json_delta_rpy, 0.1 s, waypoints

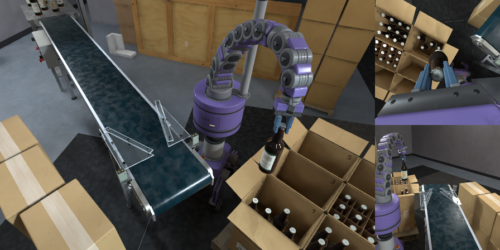R 432 418 1229, 19 6 -98, 33 -94 1, 31. Base. Camera 1191 403 1875, -64 -34 -69, -47 88 0

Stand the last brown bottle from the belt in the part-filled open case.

{"arm": {"position": {"x": -21.4, "y": 55.8, "z": -76.8}, "rotation": {"roll": 0.3, "pitch": -0.1, "yaw": 3.1}, "grip": 0.00}, "base": {"forward": 0.0, "left": 0.1, "turn_left": 0.0}}
